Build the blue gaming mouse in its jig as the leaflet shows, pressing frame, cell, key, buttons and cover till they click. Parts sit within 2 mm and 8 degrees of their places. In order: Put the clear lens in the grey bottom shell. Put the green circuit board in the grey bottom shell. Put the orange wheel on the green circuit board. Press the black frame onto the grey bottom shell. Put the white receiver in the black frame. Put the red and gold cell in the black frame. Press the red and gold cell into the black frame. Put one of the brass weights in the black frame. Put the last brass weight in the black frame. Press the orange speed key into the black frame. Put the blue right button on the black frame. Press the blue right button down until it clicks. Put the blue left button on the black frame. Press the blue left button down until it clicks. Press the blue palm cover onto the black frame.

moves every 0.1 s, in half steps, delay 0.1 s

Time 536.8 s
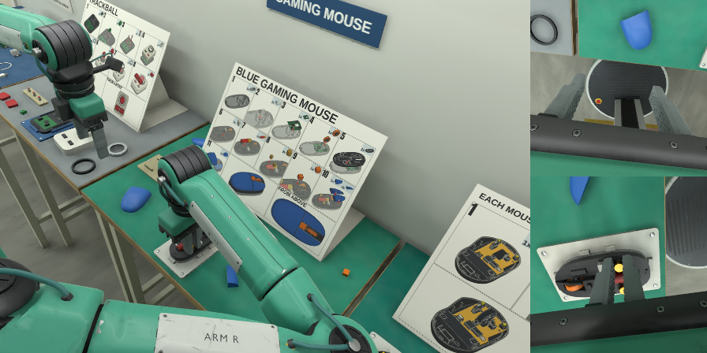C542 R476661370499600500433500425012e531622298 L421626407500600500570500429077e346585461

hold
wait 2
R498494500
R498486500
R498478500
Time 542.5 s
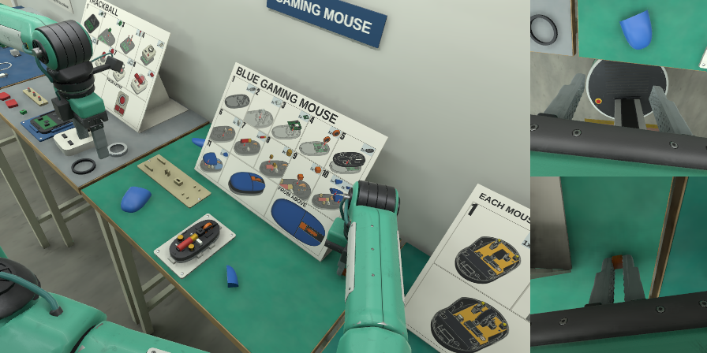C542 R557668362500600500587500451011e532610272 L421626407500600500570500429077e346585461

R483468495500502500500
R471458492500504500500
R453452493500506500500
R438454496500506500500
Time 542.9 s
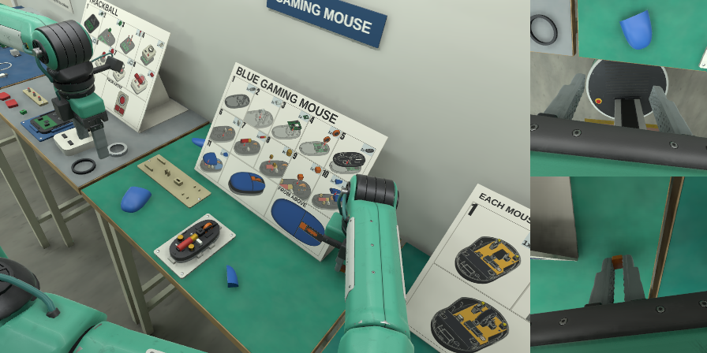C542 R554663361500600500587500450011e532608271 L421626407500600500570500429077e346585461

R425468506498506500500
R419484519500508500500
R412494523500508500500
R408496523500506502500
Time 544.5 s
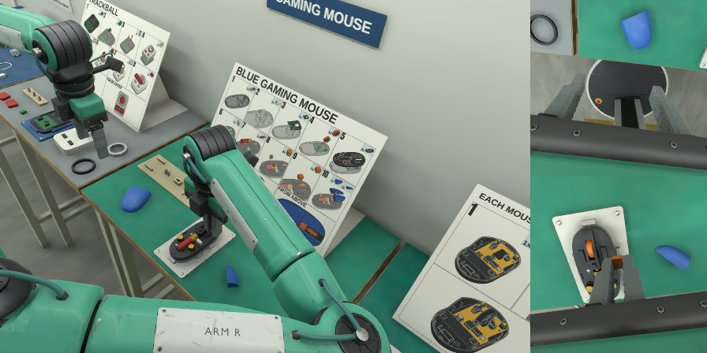C542 R487655377500600500576499435011e533616301 L421626407500600500570500429077e346585461

R473508513
R484510507
R493510503
R498506500
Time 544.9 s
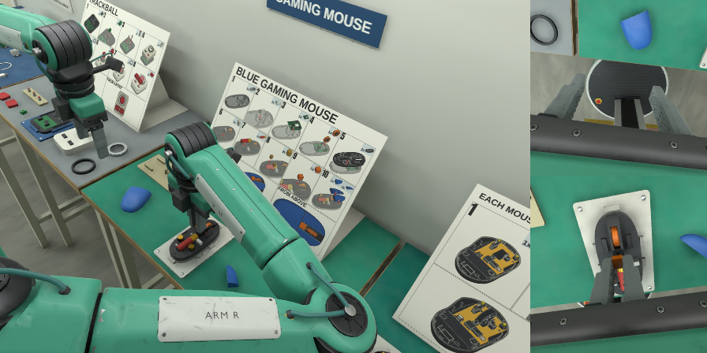C542 R478657381500600500575499434011e531619308 L421626407500600500570500429077e346585461

hold
hold
R500502498
hold
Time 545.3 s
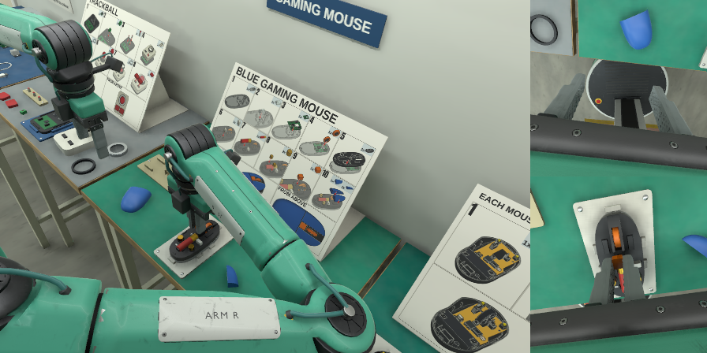C542 R478658381500600500575500434011e531619307 L421626407500600500570500429077e346585461

R502502498
R502502498
hold
hold
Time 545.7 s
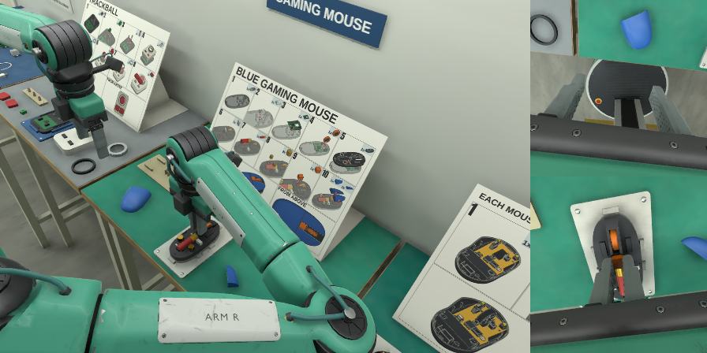C542 R478659381500600500575500434011e531620307 L421626407500600500570500429077e346585461

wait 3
R498500500
R498502500
R498504500
R496504497
R496502497
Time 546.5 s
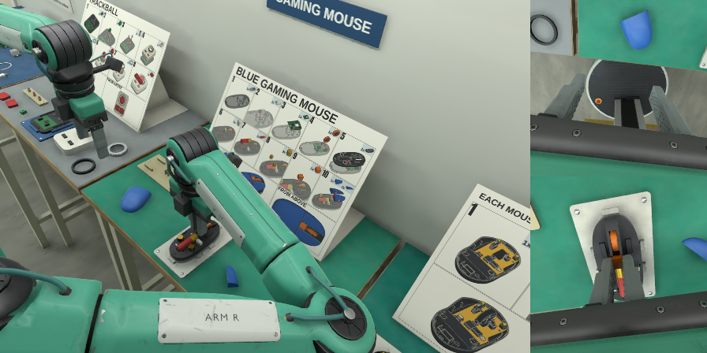C542 R478659381500600500575500434011e531620306 L421626407500600500570500429077e346585461

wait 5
R498500500
R500504500
R500506500
R500506500500502500500
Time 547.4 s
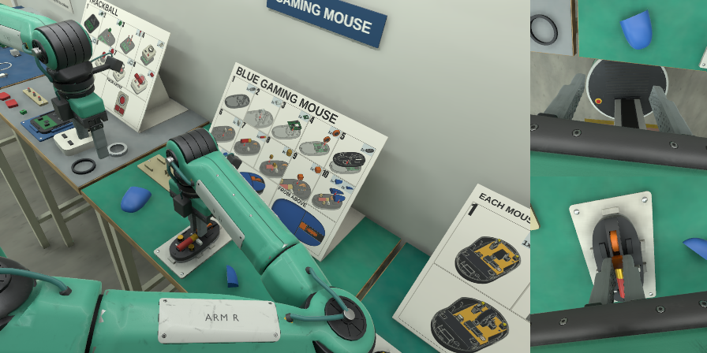C542 R478660381500600500575500434011e531620306 L421626407500600500570500429077e346585461

R500508500
R500510500
hold
R500512498
R500514498
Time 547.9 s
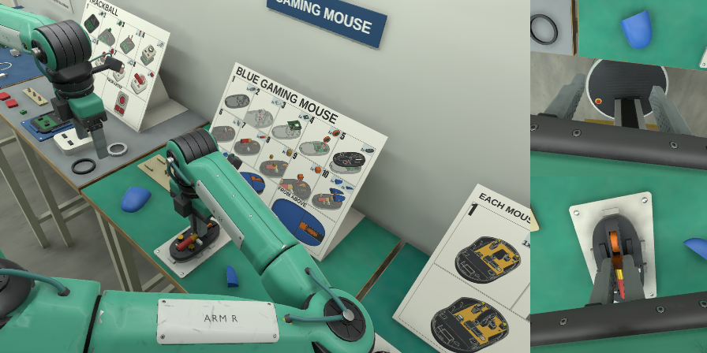C542 R478660381500600500575500434011e531620306 L421626407500600500570500429077e346585461

hold
R500500500500500500500
hold
hold
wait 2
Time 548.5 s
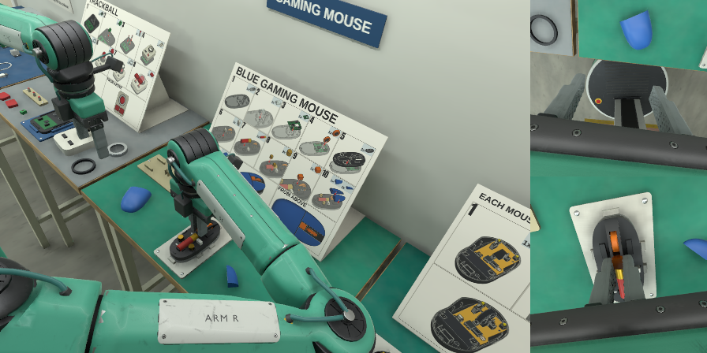C542 R478660381500600500575500434011e531620306 L421626408500600500570500429077e346585461

hold
R498500498500500500515
R498500498500500500510
hold
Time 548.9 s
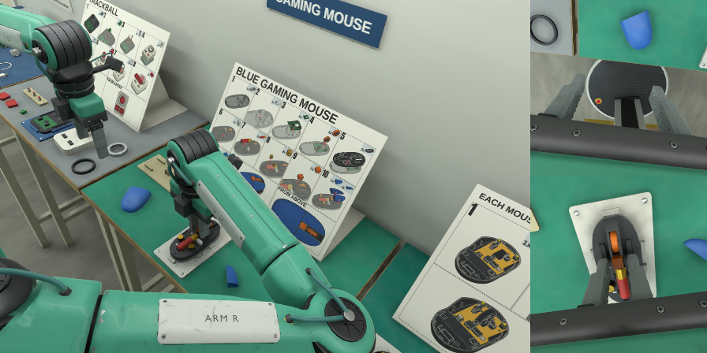C542 R478660381500600500575500434025e531620306 L421626407500600500570500429077e346585461

R498498500
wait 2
R498492500500500500504
R498486498500500500515
R506482491500504500500
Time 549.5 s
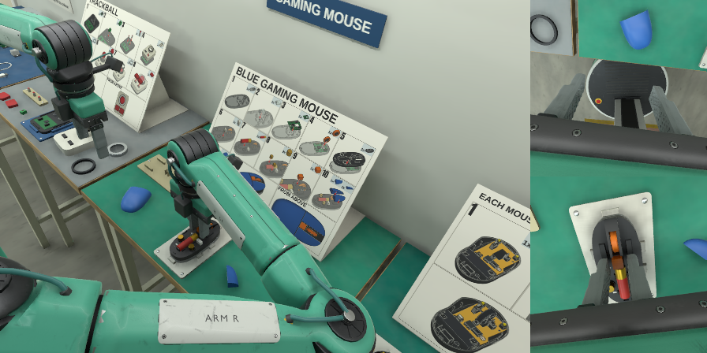C542 R478660381500600500575500434025e531620306 L421626407500600500570500429077e346585461

R518480483500510498514
R530484469500516500500
R537488456500520500512
R543496449500522500500
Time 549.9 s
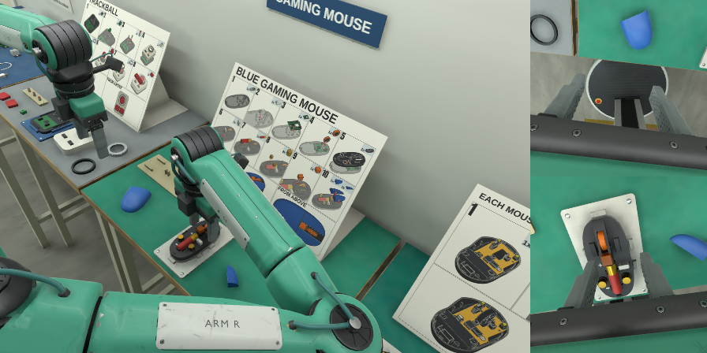C542 R481657379500600500572500430050e532618301 L421626407500600500570500429077e346585461

R544502452500522500505
R544512454500520500500
R543520457498520500505
R541524457498518500500
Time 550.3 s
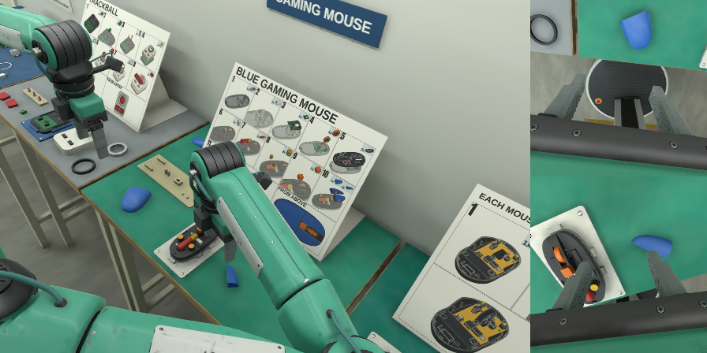C542 R491657367500600500559500419067e533615285 L421626407500600500570500429077e346585461

R534524462498516498500
R521526476500510498500
R508526491
R502524500500502500500
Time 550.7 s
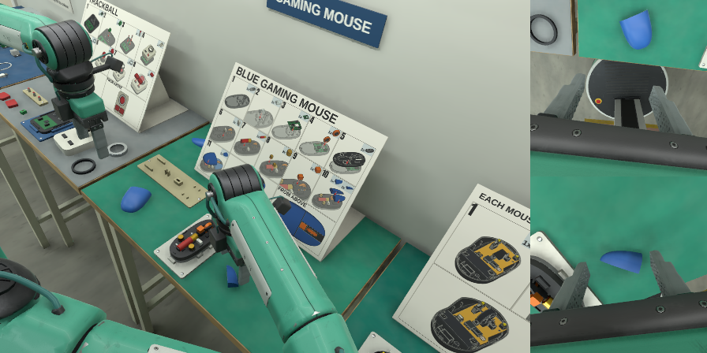C542 R499663360500600499549499413072e532613274 L421626407500600500570500429077e346585461

R498520502
R498512500
R498508500
hold
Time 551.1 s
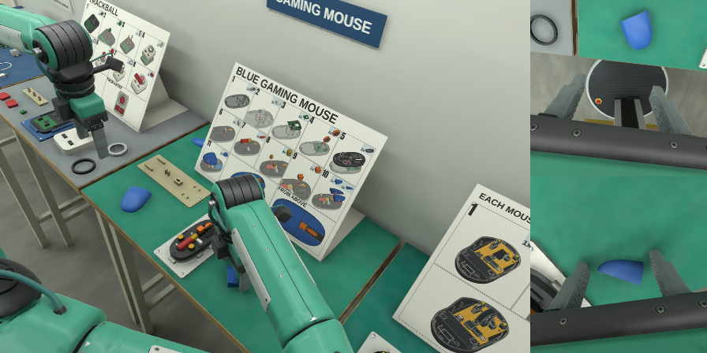C542 R499667360500600499548499413072e532614274 L421626407500600500570500429077e346585461

hold
hold
R496498499500500500494
R494500497
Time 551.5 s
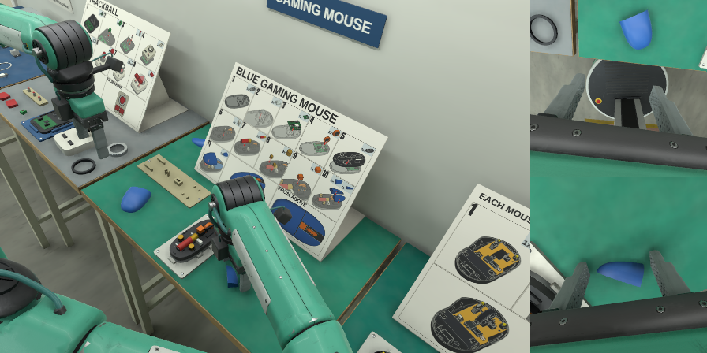C542 R499668360500600499548499413072e532614274 L421626407500600500570500429077e346585461

R493502497
hold
R496500499
hold
hold
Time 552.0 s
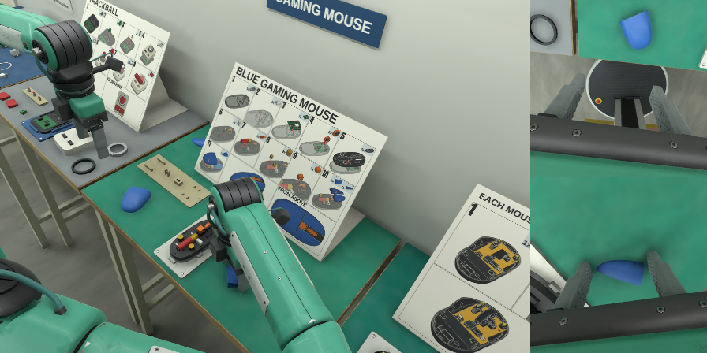C542 R499669360500600499548499413066e532614274 L421626407500600500570500429077e346585461

hold
R496500499
hold
R496502499
R498498500
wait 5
R498498498498500500497
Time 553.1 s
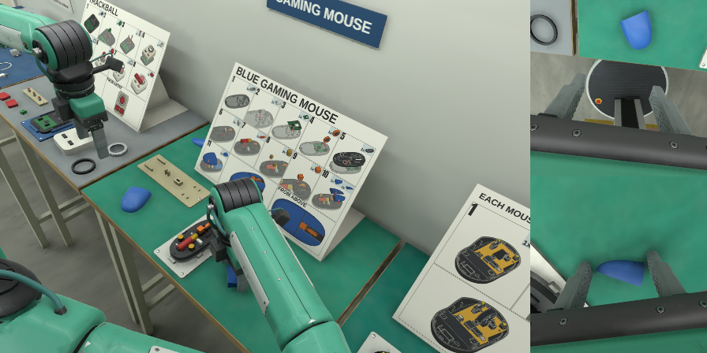C542 R498669360500600499548499413066e532615274 L421626407500600500570500429077e346585461

hold
R498498500500500500497
hold
R498498500500500498497
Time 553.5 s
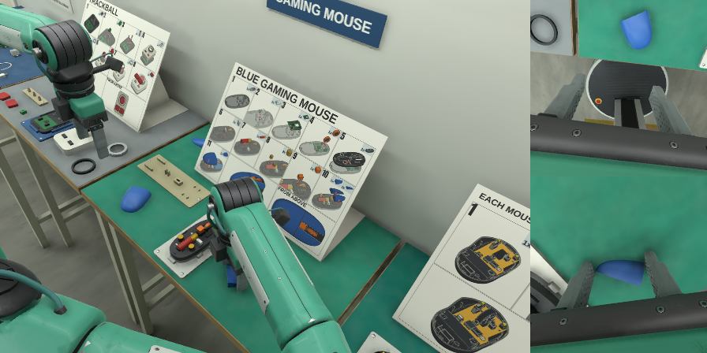C542 R498669360500600499548499413060e532615274 L421626407500600500570500429077e346585461

hold
R498498500500500500497
hold
hold
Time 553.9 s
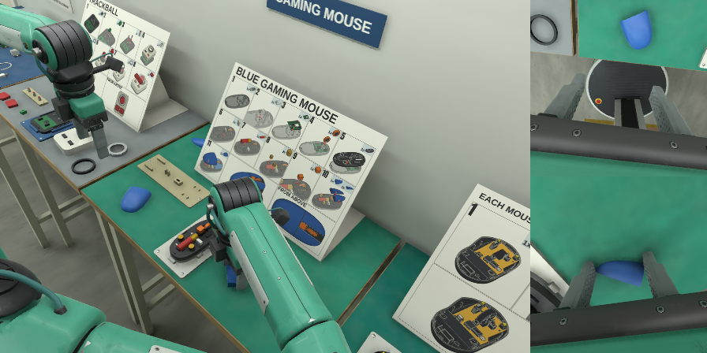C542 R499669360500600499548499413056e532615274 L421626407500600500570500429077e346585461

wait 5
R498496500
R498492498
R498490498
R498490500
R498492500
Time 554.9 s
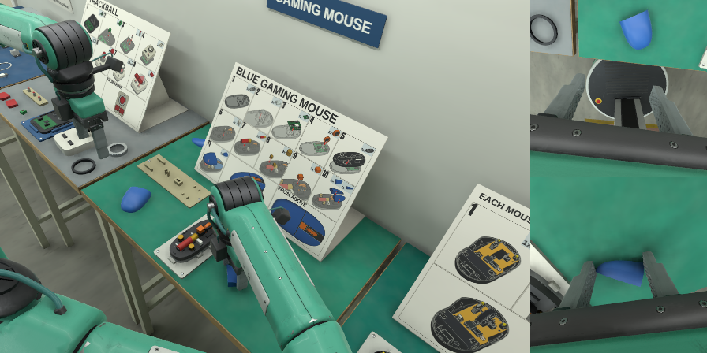C542 R499668360500600499548499413056e532614273 L421626407500600500570500429077e346585461

hold
hold
hold
R498494502500502500500
R497488504500506500500
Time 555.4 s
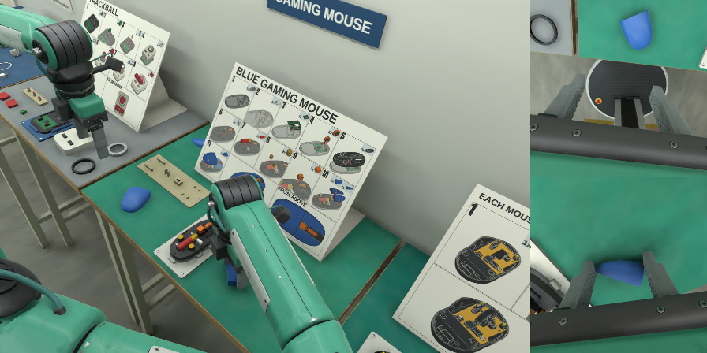C542 R499667360500600499548499413056e532614274 L421626407500600500570500429077e346585461

R497480506500510498500
R495474507500514498500
R493476515500518500500
R494484521500522500500
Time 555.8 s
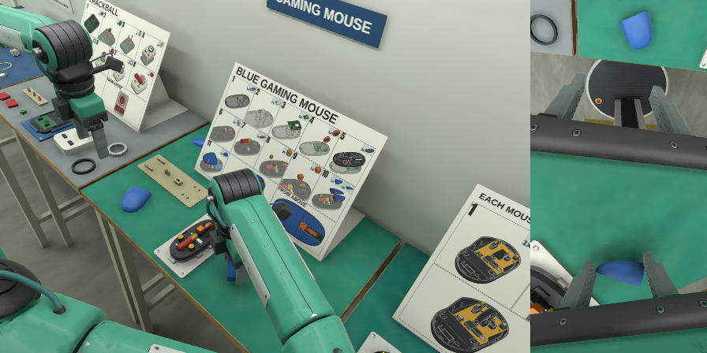C542 R498664361501600499542499409056e532614275 L421626407500600500570500429077e346585461

R495490527500526500500
R494490531500528500500
R492488533500528500500
R492490531500528500500
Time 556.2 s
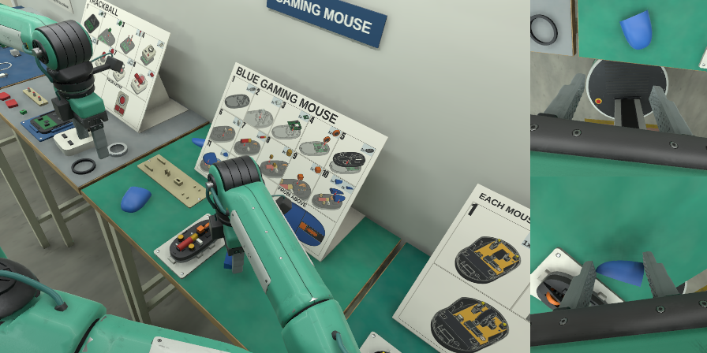C542 R498661366500600499525499403056e533616281 L421626407500600500570500429077e346585461

R492492531500530500500
R488492528500530498500
R485494524500528498500
R480498519500528500500
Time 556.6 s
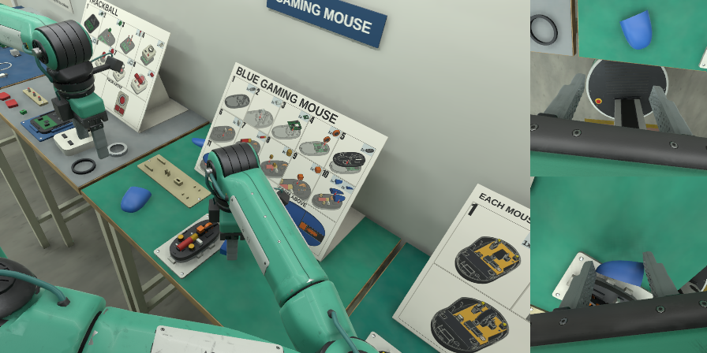C542 R496660373500600499504499400056e533618289 L421626407500600500570500429077e346585461

R478498516500528500500
R478498518500530500500
R478500518500530500500
R476500518500528500500
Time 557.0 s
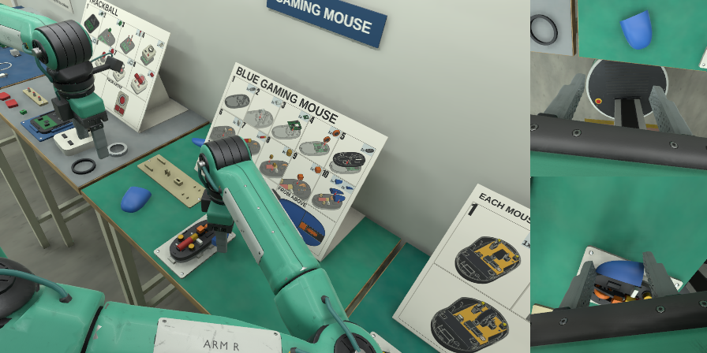C542 R492660377500600498483498401056e532620295 L421626407500600500570500429077e346585461

R479500514500520498500
R484500511500512498500
R488500510
R490500508
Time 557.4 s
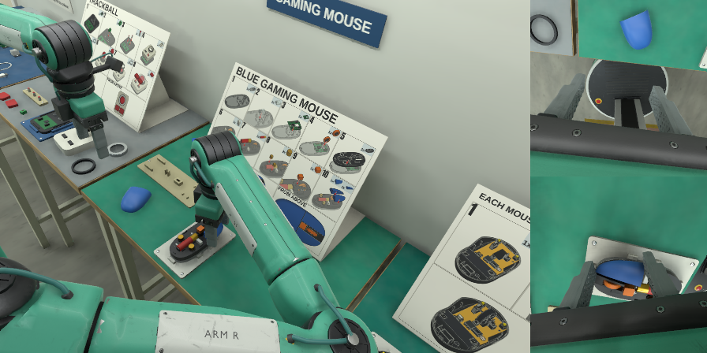C542 R488660380500600498468498405056e531622301 L421626407500600500570500429077e346585461

R491500506
R493500505
R495500503
hold
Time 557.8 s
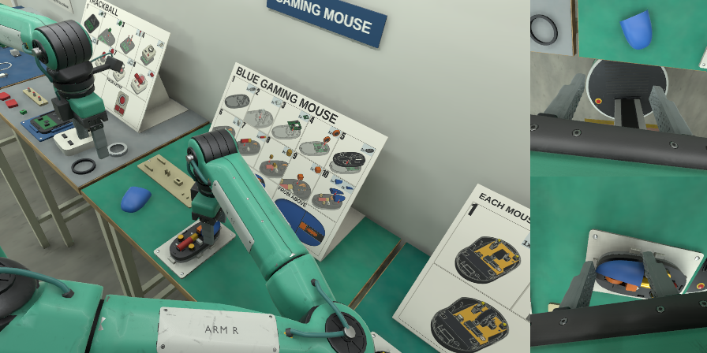C542 R487661382500600498468498405056e531623303 L421626407500600500570500429077e346585461

hold
hold
R498500498
R498500498502500500500
R498502498502502498500
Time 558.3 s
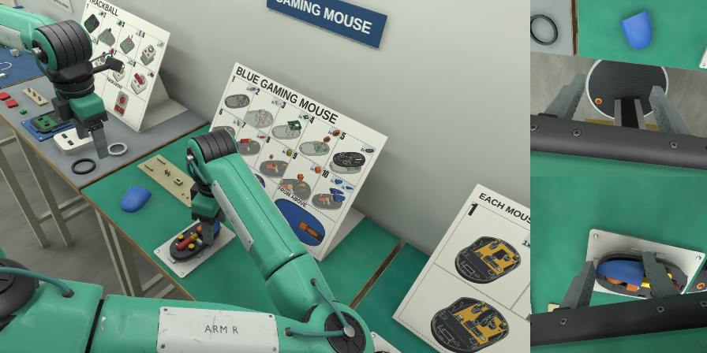C542 R487661382500600498468499405056e531623303 L421626407500600500570500429077e346585461

R498502498502502498500
R498502498502500498500
R498500498502500498500
R496500497
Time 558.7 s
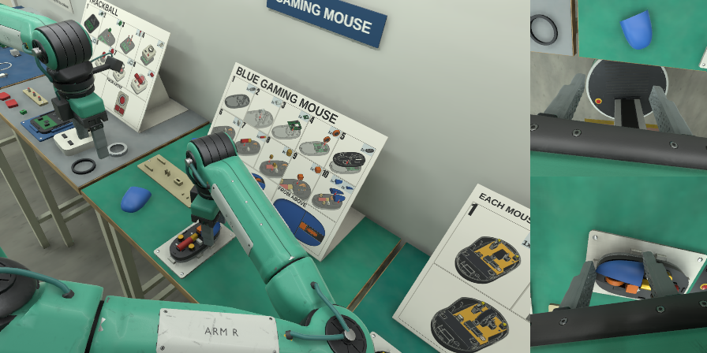C542 R487662382501600500467501406056e531623302 L421626407500600500570500429077e346585461

hold
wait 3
R498498502
hold
R500500500
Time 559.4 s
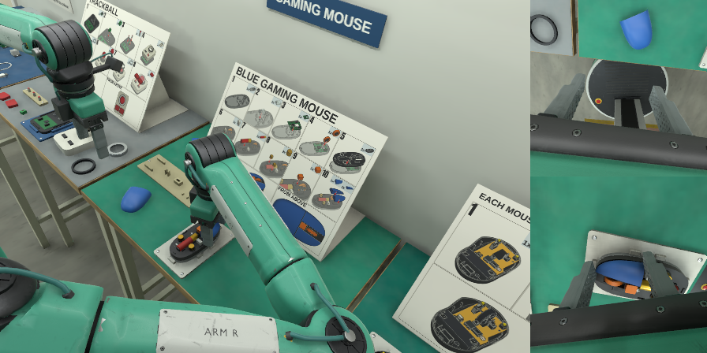C542 R487662382501600501467501406056e531623302 L421626407500600500570500429077e346585461

R500502500
R498502500
hold
R498500500
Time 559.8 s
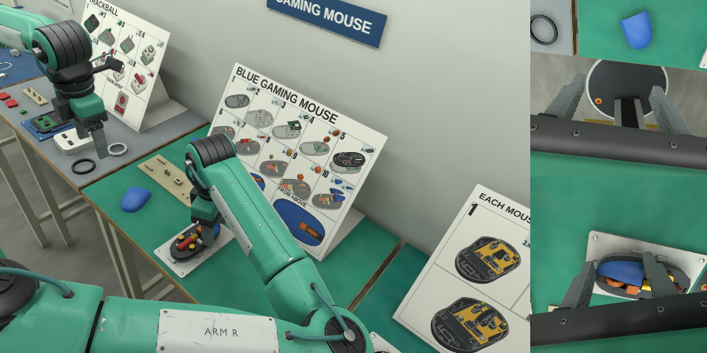C542 R487662382501600501467501406056e531624302 L421626407500600500570500429077e346585461

hold
R498498500
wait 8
R498498498
hold
hold
hold
hold
R498500498
R498502498
hold
R498502498
hold
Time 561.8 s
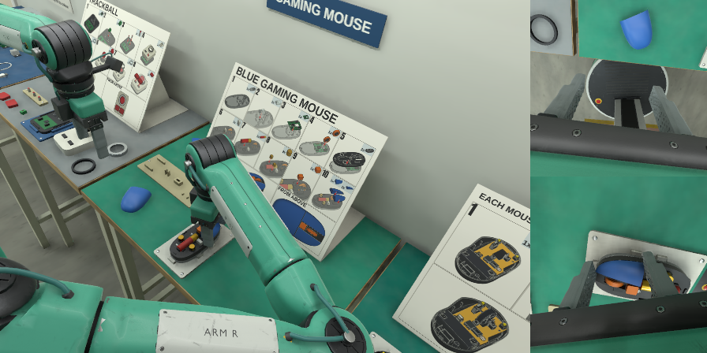C542 R487662382501600501467502406056e531624301 L421626407500600500570500429077e346585461

hold
hold
R498498500500500500500
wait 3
R498500498500500500505
R498502500
R496502499498500500500
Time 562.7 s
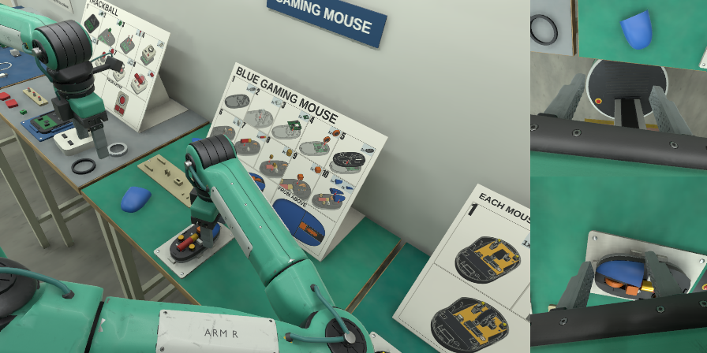C542 R487663382501600501467502406061e531624301 L421626407500600500570500429077e346585461

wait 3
R498498498
hold
hold
R496498499
hold
R498496500
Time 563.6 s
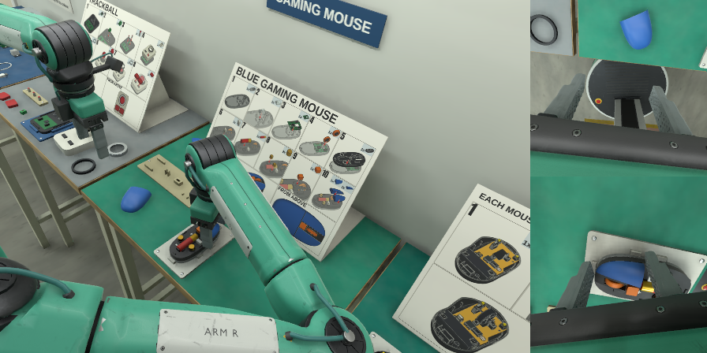C542 R487663382501600501467501406061e531624302 L421626407500600500570500429077e346585461

R498494500
R498492500
R498488500
R498484500
